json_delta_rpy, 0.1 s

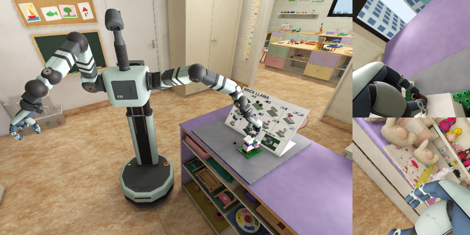R 522 -303 332, 0 0 -100, 50 -87 0, 47, tips 13 9 104, 20 69 105, 5 69 105, -8 34 55. L 344 737 153, 2 2 -100, -53 -85 -3, 4, tips 13 -28 104, 13 -51 105, 5 -38 53, -8 -35 47. Base. Camera 1064 322 752, -84 -1 -55, 0 100 -3

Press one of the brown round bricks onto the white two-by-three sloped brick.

{"right": {"grip": 0.59}, "left": {"position": {"x": -0.2, "y": -0.4, "z": -1.0}, "grip": 0.00, "thumb": {"thumb_x": 0.4, "thumb_y": 1.6, "thumb_z": 0.5}, "index": {"index_x": 1.0, "index_y": 1.1, "index_z": -0.4}, "ring": {"ring_x": -1.0, "ring_y": -1.0, "ring_z": 0.1}}}
